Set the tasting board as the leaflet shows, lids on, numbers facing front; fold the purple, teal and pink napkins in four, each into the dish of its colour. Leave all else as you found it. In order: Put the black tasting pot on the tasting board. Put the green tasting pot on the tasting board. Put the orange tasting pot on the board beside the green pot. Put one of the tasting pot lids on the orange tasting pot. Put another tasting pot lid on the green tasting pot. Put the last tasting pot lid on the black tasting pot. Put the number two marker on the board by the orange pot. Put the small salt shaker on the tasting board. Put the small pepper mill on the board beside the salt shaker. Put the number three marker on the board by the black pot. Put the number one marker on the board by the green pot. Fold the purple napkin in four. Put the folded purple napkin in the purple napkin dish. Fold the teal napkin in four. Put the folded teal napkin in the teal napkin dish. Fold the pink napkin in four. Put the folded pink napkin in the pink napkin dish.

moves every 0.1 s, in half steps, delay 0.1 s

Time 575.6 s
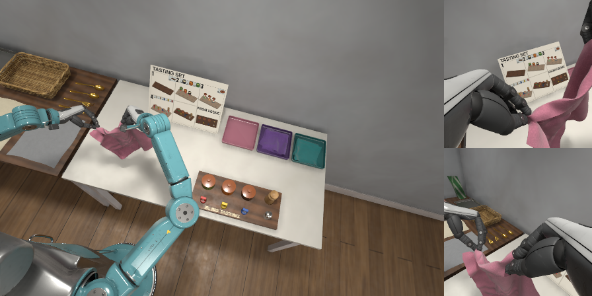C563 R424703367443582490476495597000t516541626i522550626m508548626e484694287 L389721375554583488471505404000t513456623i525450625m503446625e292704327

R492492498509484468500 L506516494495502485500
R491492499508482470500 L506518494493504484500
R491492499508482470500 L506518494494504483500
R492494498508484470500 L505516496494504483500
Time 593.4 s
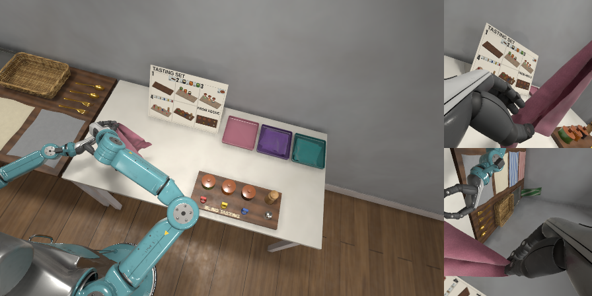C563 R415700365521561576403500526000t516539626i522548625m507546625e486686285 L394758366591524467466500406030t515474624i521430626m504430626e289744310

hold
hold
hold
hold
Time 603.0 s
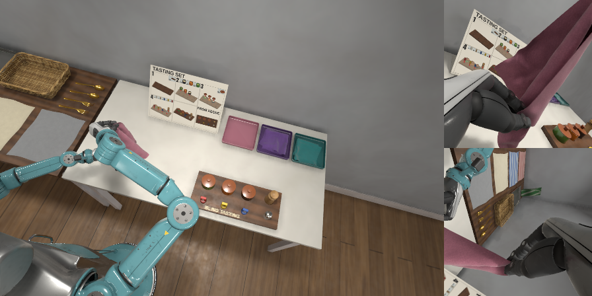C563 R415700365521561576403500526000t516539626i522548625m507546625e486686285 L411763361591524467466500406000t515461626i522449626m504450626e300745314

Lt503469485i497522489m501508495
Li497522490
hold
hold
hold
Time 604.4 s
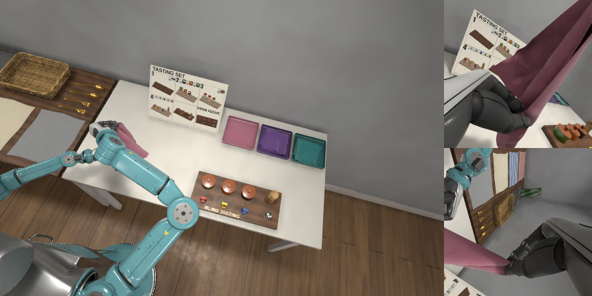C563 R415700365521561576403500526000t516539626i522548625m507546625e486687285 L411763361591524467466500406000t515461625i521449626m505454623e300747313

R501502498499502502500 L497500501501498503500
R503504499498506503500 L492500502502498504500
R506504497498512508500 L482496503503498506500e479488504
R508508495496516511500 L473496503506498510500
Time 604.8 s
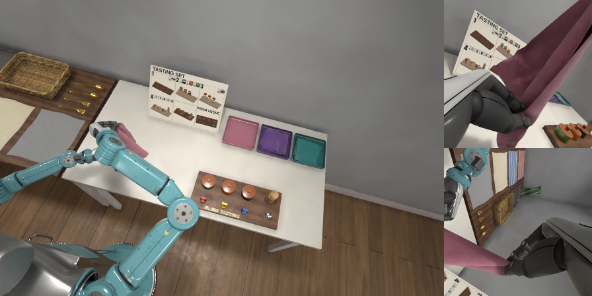C563 R416700365521562575404499528000t516539626i522548625m507546625e486687285 L411763361591526468467500406000t515461625i521449626m505454623e301749311

R511510493494522515500 L463492504507498516500
R512512491493526517500 L458492505508498518500
R513516489493528519500e505502496 L453490505508496518500
R515516490492530521500 L454488503508496521500
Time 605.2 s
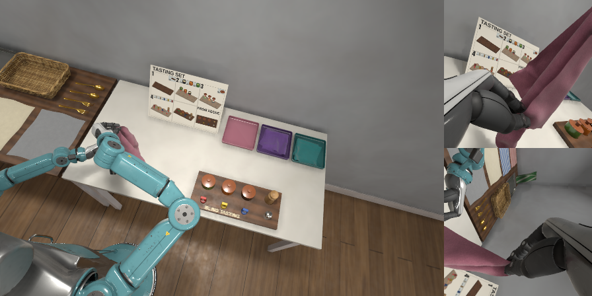C563 R418702363526567569410491542000t517539626i522548625m507546625e487688284 L403762362589536471469501405000t515461625i521449626m505454623e293744312

R515514490492530521500 L457484502508498521500
R515516490491528520500 L460480504509498519500
R517516491492528518500 L462478505509496519500
R517514491492530518500 L466476503509496519500
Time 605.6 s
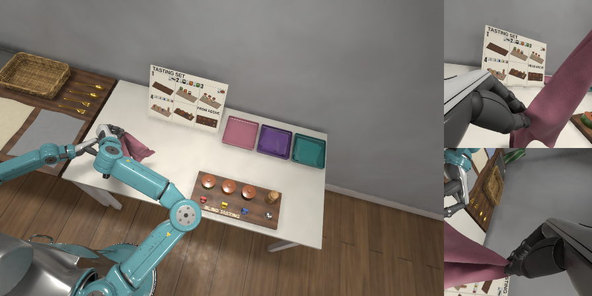C563 R421706361529575559423482561000t517539626i522548625m507546625e488690284 L394759363583551476471503404000t515461625i521449626m505454623e286739311

R515514490493530519500 L468472502508496521500
R515516490492530521500 L468470502508498521500
R517516491491530520500 L471468502508498518500
R517516491492528518500 L474466501508496518500
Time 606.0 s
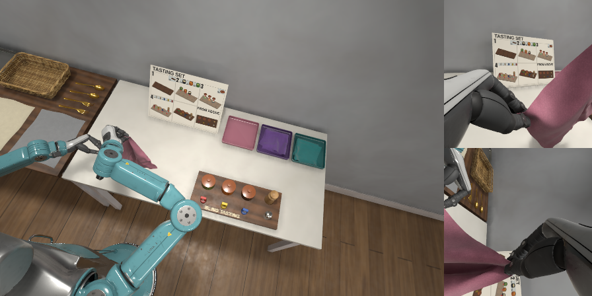C563 R425710358529583548441476577000t517540626i522548625m507545625e488692284 L386754364575564482473505404000t515461625i521449626m505454623e281734312

R515514490492528518500 L478464501508496521500
R518514490492530521500 L480460502508498521500
R518516490492530521500 L484458500509498519500
R518518490492530518500 L487458499509496519500
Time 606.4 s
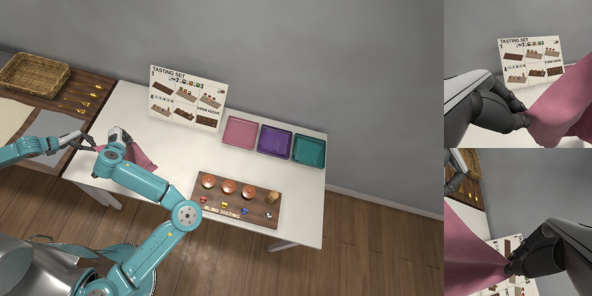C563 R428713356525589537463474589000t517540626i522548625m507545625e488694284 L381747364565575488475507403000t515460625i521449626m505454623e279728314

R517516491492528518500 L491458499508496521500
R517514491492528521500e505502496 L494456499508498521500
R519516491492530521500 L498454496508498521500e515462525
R519516491492530518500 L499452497509496519500
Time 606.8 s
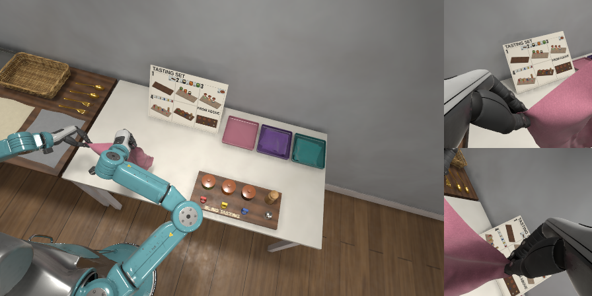C563 R431717354518595527486476596000t517540626i522548625m507545625e489696284 L378738364554584495476510403000t515460625i521449626m505454623e281723318

R518516490492528518500 L502450497509496519500
R517516491492528518500 L505450496509496519500
R517514491493526517500 L506458497508498518500
R513512494494520515500 L506466497505498515500
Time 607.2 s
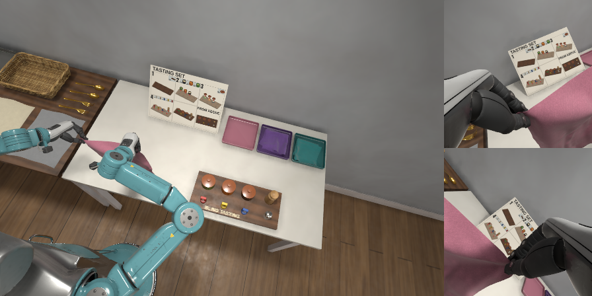C563 R435720351510598518510481598000t517540626i522549625m507545625e489698283 L378728364541591502477513403000t515460625i521449626m505454623e286715323

R508508495497514510500 L503476499503498511500
R505504496497508505500 L501484498
R501502498499504502500 L501492498501500503500
hold
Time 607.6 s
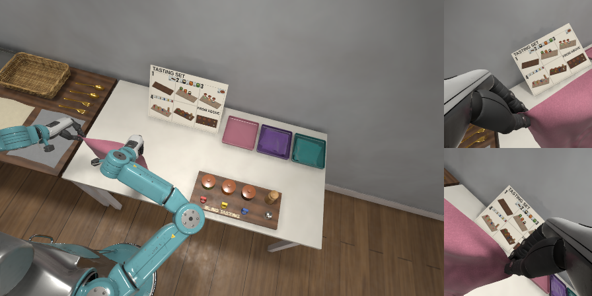C563 R437722350504599514522486597000t517540626i522549625m507545625e490699283 L378723364533594505477513404000t515460625i521449626m505454623e290711326

R500500500
hold
hold
hold
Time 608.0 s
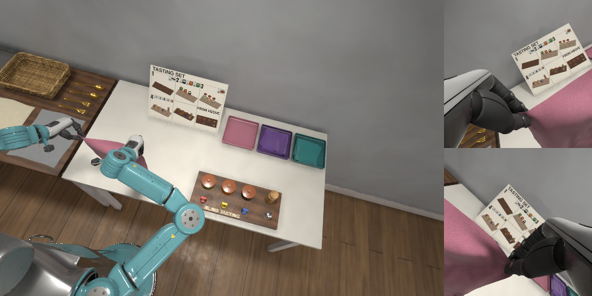C563 R437722350504599514523486596000t517540626i522549625m507545625e490699283 L379722363533594505477514404000t515460625i521449626m505454623e290710326

hold
hold
hold
hold
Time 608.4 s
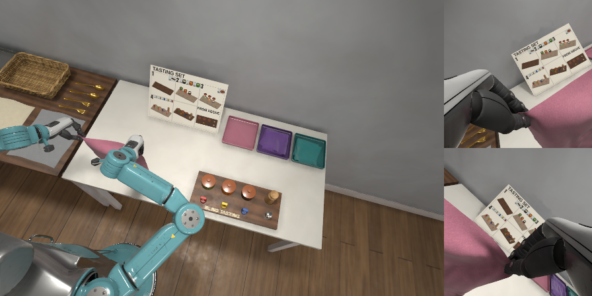C563 R437722350504599514523486596000t517540626i522549625m507545625e490699283 L379722363533594505477514404000t515460625i521449626m505454623e290710326

hold
hold
hold
hold
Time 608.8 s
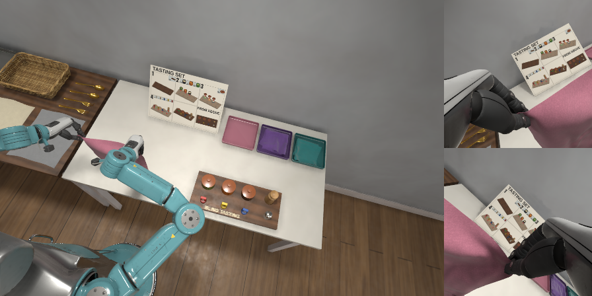C563 R437722350504599514523486596000t517540626i522549625m507545625e490699283 L379722363533594505477514404000t515460625i521449626m505454623e290710326

hold
hold
hold
hold
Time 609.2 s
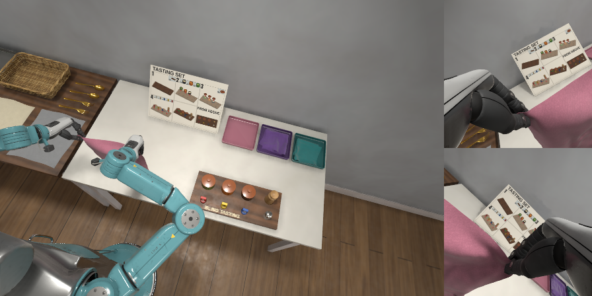C563 R437722350504599514523486596000t517540626i522549625m507545625e490699283 L379722363533594505477514404000t515460625i521449626m505454623e290710326

hold
hold
hold
hold
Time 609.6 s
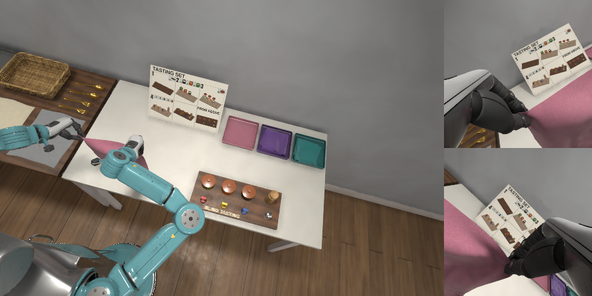C563 R437722350504599514523486596000t517540626i522549625m507545625e490699283 L379722363533594505477514404000t515460625i521449626m505454623e290710326

hold
hold
hold
hold
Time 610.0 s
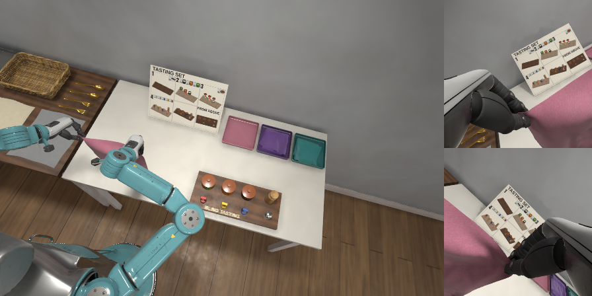C563 R437722350504599514523486596000t517540626i522549625m507545625e490699283 L379722363533594505477514404000t515460625i521449626m505454623e290710326

hold
hold
hold
hold
hold
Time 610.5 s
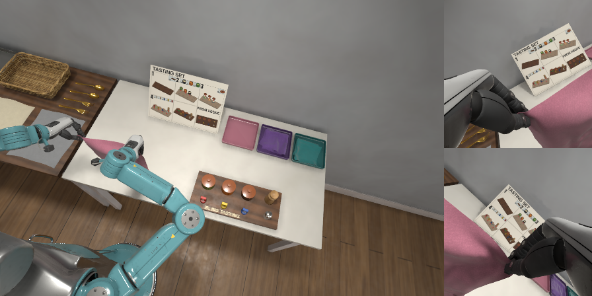C563 R437722350504599514523486596000t517540626i522549625m507545625e490699283 L379722363533594505477514404000t515460625i521449626m505454623e290710326

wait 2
R499506495499500502500 L499506495
R496514486496500502500 L495514488497500501500
R496524475492500502500 L493524477494500503500
R494532466490500501500 L491532469491500504500
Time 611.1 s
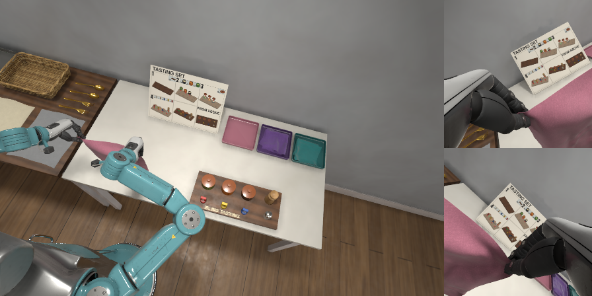C563 R436724348503599512523488597000t517540626i522549625m507545625e490700282 L378724362533594504477512403000t515460625i521449626m505454623e290711326

R495536465489500503500 L488534465489500503500
R494534466491500504500 L488534465489500503500
R493534465489500503500 L490534466490500501500
R494536466490500501500 L491536469490500501500
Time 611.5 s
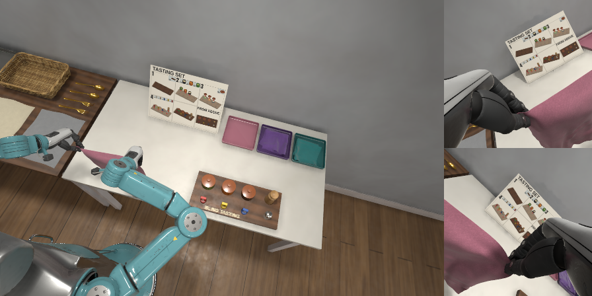C563 R435731340501600505523495597000t517540626i522549625m507545625e492703281 L376731354531595497477505403000t515460625i521449626m505454623e287714324

R497536477493500500500 L492536479492500502500
R498536492495500501500 L496536491
R501534503 L501534503e494508494
R503532511 L503532511
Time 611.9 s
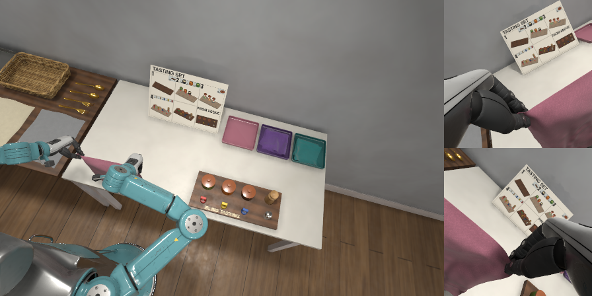C563 R434739336500600500523500597000t517541626i522549625m507545625e493707279 L374739350530595493477500403000t515460625i521449626m505454623e285717322

R506530522503500499500 L506530522
R508530530e497508501 L508530530503500499500
R511528541505500499500 L509528540505500499500
R512526547507500500500 L510526546505500499500
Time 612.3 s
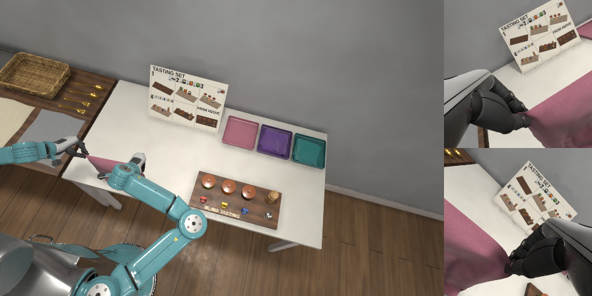C563 R436745341501600501523499597000t517541626i522549625m507545625e492710279 L376745356530595494477501403000t515460625i521449626m505454623e285719321

R511526548507500500500 L513526549505500499500
R513526549506500497500 L513526549508500498500
R513528549508500498500 L513528549508500498500
R511528548507500500500 L511528548508500498500
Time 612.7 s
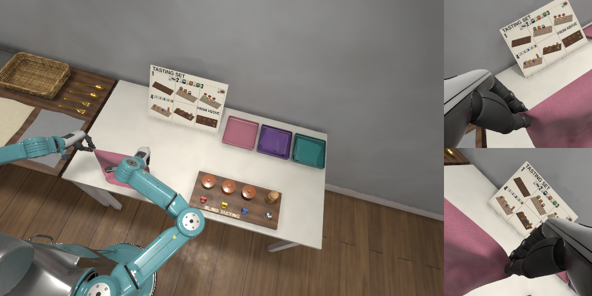C563 R438751352502600506523494597000t517540626i522549625m507545625e490712280 L378751366531595498477506403000t515460625i521449626m505454623e288722322

R513530549507500500500 L512530551
R512534551508500498500 L513534552506500497500
R513538552508500498500e484512511 L512536551508498498500
R512538551507500500500 L513538549508498498500
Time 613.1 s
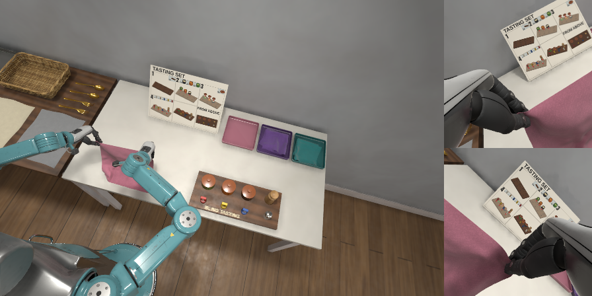C563 R441758363503599510523489597000t517540626i522549625m507545625e487716282 L381758377532595502477510403000t515460625i521449626m505454623e292725322

R513534549507502500500 L512538551508500498500
R513538549505500499500 L512538551e526508506
R513538552508500498500 L512536551505500499500e528506507
R512538551508500498500 L512536551508500498500e532510505
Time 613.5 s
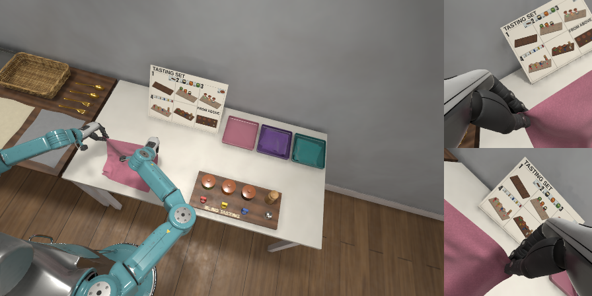C563 R443766374503599514523485596000t517540626i522549625m507545625e483719285 L383766388533594506477515404000t515460625i521449626m505454623e298728323

R511536548508500498500 L513536549508500498500
R510534546 L512534547506498497500
R509528536505500499500 L509526536505498499500
R507516523 L505516524
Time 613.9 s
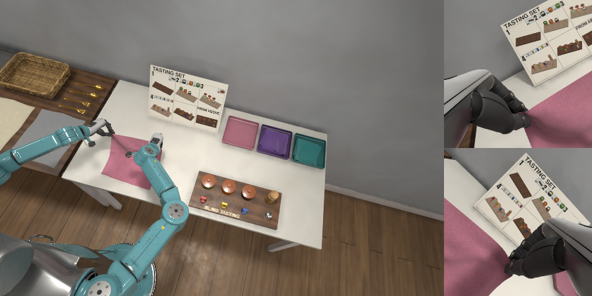C563 R446773384505598518522481596000t517540626i522549625m507545625e477722289 L386773398534593511478519404000t515460625i521449626m505454623e305730324

R504506509 L501508510
R501502503 L501502503
hold
hold
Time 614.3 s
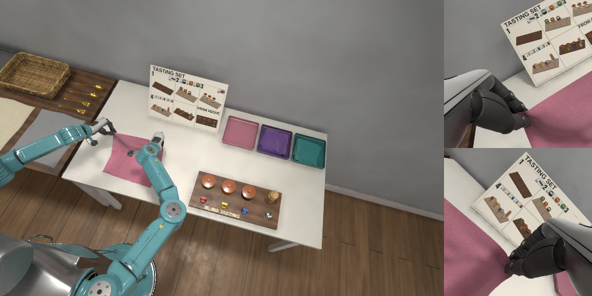C563 R446775386505598520522480595000t517540626i522549625m507545625e474723290 L386775400534593512478520405000t515460625i521449626m505454623e308731325

R500500500502500501500
hold
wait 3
R498502492 L499502495503502499500
R495504481502502501500 L496504486
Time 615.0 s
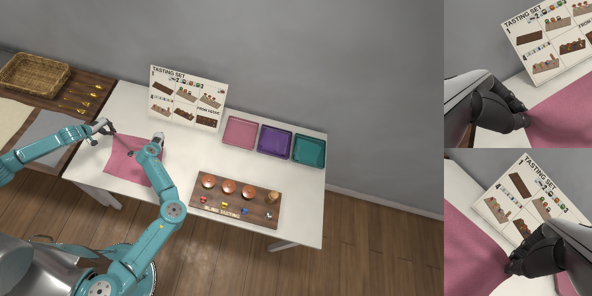C563 R446775386505598521522479595000t517540626i522549625m507545625e475724289 L386775400534593512478520405000t515460625i521449626m505454623e308731325

R492506467503504502500 L493508473501504498500
R489510456502504504500 L491510464500504500500
R488514449502504504500e530512473 L489512459503504499500
R487516448505502503500e528514472 L489516456505504499500
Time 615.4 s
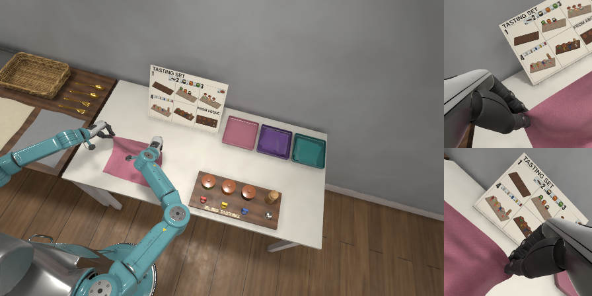C563 R445776380504597522525478594000t517540626i522549625m507545625e478726286 L385776395535593512476522405000t515460625i521449626m505454623e303733323

R486520450508500502500e523520469 L486520452508502498500
R486524450509500501500e519524467 L486522452508502498500
R486524450510500499500 L486526450508502498500
R487526451512500500500 L487526451508500498500
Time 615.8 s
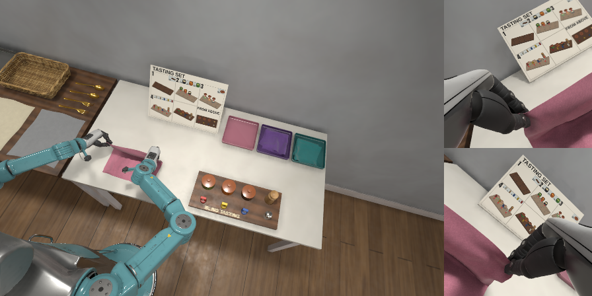C563 R442780369502596527526473593000t517540626i522549625m507545625e484730279 L382780386536592517474527407000t515460625i521449626m505454623e296738317

R487526455511498502500 L487526455509500496500
R489528459509498501500 L489528459509500496500e477524468
R489530463509498501500 L489530463509500496500
R490532466512498500500 L490532466510500499500
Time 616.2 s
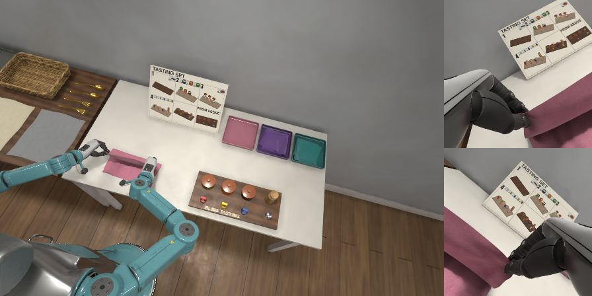C563 R439785360502594534525466591000t517540626i522549625m507545625e486736272 L380785376538590523475534409000t515460625i521449626m505454623e290744310

R492532467512500500500 L492532467510500499500
R492532470509500501500 L492532470509500496500
R495532474509498501500e501518479 L493532473509500496500
R494532478509498501500e500516481 L493532477508500498500
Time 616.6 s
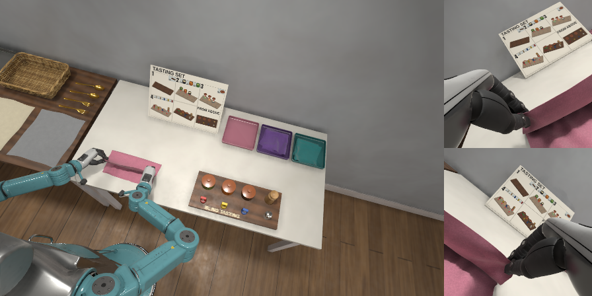C563 R437792353502591541525460588000t517540626i522549625m507545625e487741266 L378792370540587529476540412000t515460625i521449626m505454623e287750302

R495532481508498502500e497516482 L495530481505500499500
R494530483508498502500e496518484 L496530484505500499500
R497526485506498501500 L496526486505500499500
R497520489 L497520489505500499500
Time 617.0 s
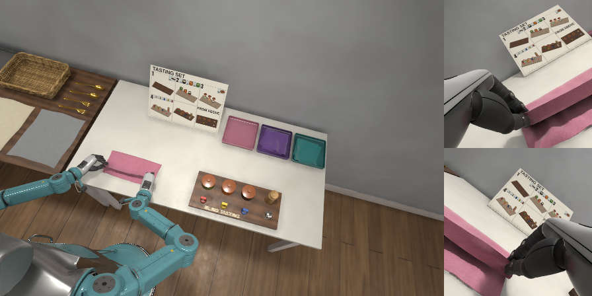C563 R436798349500588547524454586000t517540626i522548625m507545625e486745263 L377798365541585533476545414000t515460625i521449626m505454623e287755296

R499510495 L499510495
R498504499502500501500
hold
R500500500
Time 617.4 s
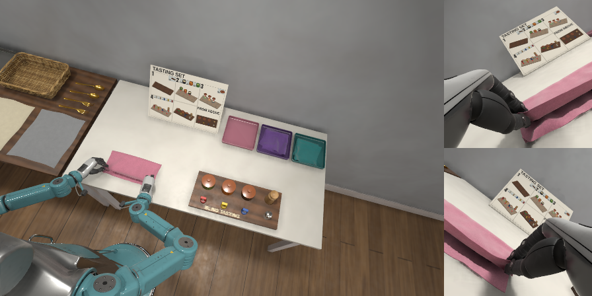C563 R436801348499587549524453585000t517540626i522548625m507545625e486747261 L376801364542584535476547415000t515460625i521449626m505454623e287757293

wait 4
R499502497 L499502497
R499504495t501531486 L499502495t504470486
R499502495t500523490i498488494m498497497 L499502495t503478490i499514493m499500499
Rt499507496i499502500m498505499 Lt501493496i500502498m499493501
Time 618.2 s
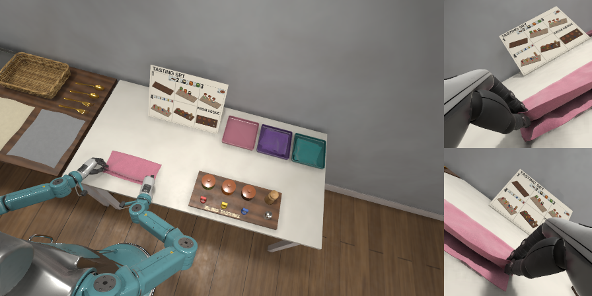C563 R436801347499587549524453585000t517540626i522548625m507545625e486747261 L376801364542584535476547415000t515460625i521449626m505454623e287758292

Rt498496498i499508500m498513501 Lt500504499i499493499m499488502
Rt498494499i498511500 Lt499506500i498490501m500488503
Rt498493500i498510500m498513502 Lt500508501i498492500m500491502
Rt499496500i499506500m499506500 Lt500504501i499496500m500497501
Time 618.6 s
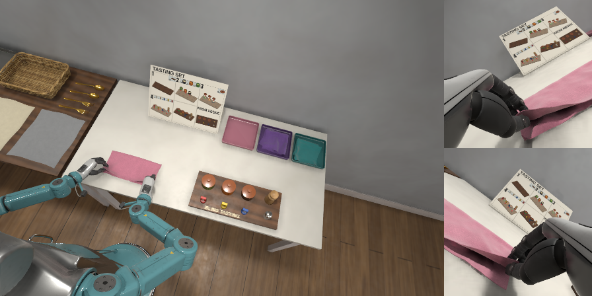C563 R436801347499587549524453585002t516538624i521555625m505555625e486747261 L376801363542584535476547415003t515462624i522444625m504443625e287758292

Rt500499500i500501500m500502500 Lt500501500i499500499
Rt500498500i500501500m500502500 Lt500502500i500499500m500499500
Rt500496500i500503500m500503500 Lt500504500i500497500m500496500
Ri500503500
hold
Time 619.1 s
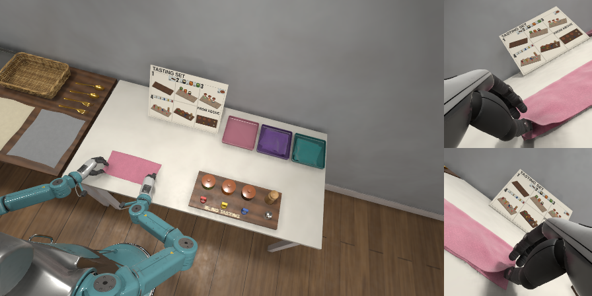C563 R436801347499587549524453585014t515533624i521561625m504562625e486747261 L376801363542584535476547415014t515467624i521439625m504439626e287758292

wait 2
Rt500497500i500503500m500503500 Lt500502500i500498500m500498500
Rt500496500i500504500m500504500 L500498500t500504500i500496500m500496500
R499498497 L499498497
hold
